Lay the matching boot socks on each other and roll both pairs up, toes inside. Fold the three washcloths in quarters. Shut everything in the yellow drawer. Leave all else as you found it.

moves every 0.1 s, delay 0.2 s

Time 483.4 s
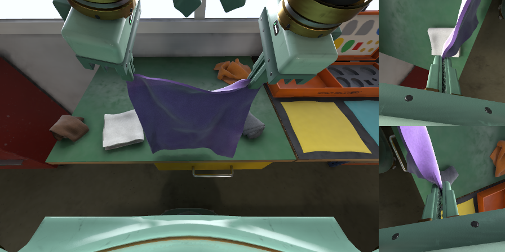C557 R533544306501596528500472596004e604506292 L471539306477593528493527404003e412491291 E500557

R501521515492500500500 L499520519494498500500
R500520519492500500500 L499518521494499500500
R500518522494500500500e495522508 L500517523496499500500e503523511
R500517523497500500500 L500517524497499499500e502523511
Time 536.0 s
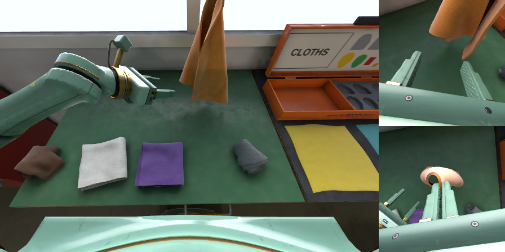C557 R516516344499592539600497509004e579488294 L483570334559558556569500427064e386560278 E500557

hold
hold
hold
hold
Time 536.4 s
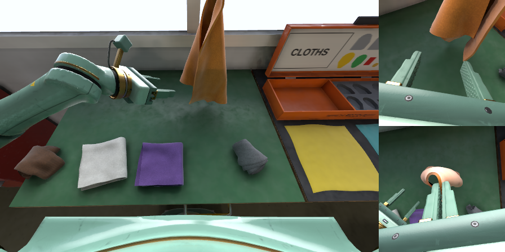C557 R516516344499592539600497509004e579488294 L483570334559558556569500427064e386560278 E500557

hold
hold
hold
hold
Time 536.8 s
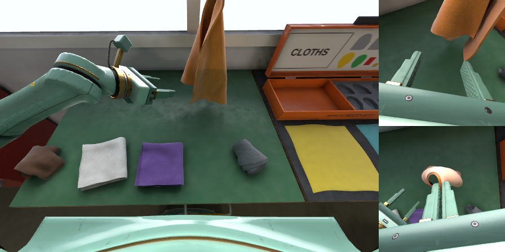C557 R516516344499592539600497509004e579488294 L483570334559558556569500427064e386560278 E500557

hold
hold
hold
hold
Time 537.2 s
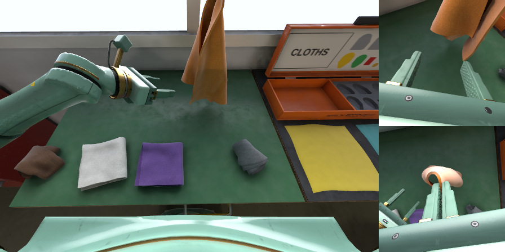C557 R516516344499592539600497509004e579488294 L483570334559558556569500427064e386560278 E500557

hold
hold
hold
hold
